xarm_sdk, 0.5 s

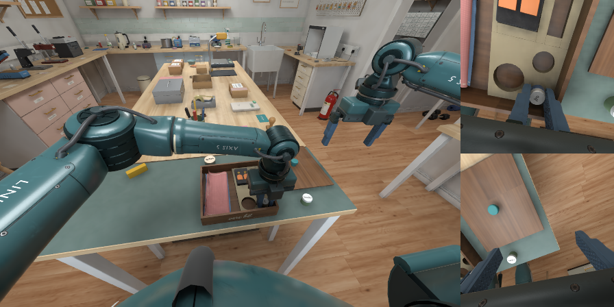R 425 -401 164, 0 -1 -100, -19 -98 1, 110. L 350 -151 31, 0 0 -100, -1 -100 0, 20. Base. Camera 113 -13 438, 75 -12 -66, -16 -99 0
right.set_servo_cartesian([425.3, -401.2, 164.5, 179.6, 0.1, -10.7])
right.set_gripper_position(850)
left.set_servo_cartesian([349.9, -151.1, 30.7, -179.8, 0.3, -0.6])
left.set_gripper_position(158)
base.move(0.0, 0.0, 0.0)

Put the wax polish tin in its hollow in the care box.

left.set_servo_cartesian([350.0, -149.6, 30.5, -179.8, 0.3, -0.6])
left.set_gripper_position(274)
base.move(-0.1, 0.0, 0.0)
